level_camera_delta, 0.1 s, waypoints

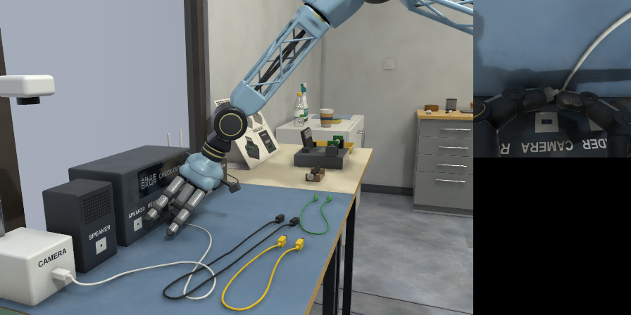R -149 364 1002, -47 88 6, -29 -9 -95, 10, tips 0 -18 158, 30 123 159, 0 15 160, -30 123 158. Camera 382, 0 21 98, 100 1 0

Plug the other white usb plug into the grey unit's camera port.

R510500494500500500501t500500500i500502498m500500500r500502499
